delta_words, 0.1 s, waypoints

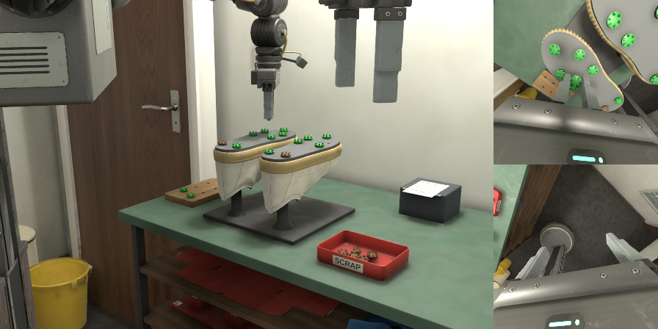R 118 68 561, 0 100 0, 13 0 -99, 110. L 54 251 1421, -1 100 0, -16 0 -99, 21. Camera 508, 0 26 96, 100 2 0

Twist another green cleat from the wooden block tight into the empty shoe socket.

R away 1 L right 70 down 5 near 48 tipaway 0 close 21
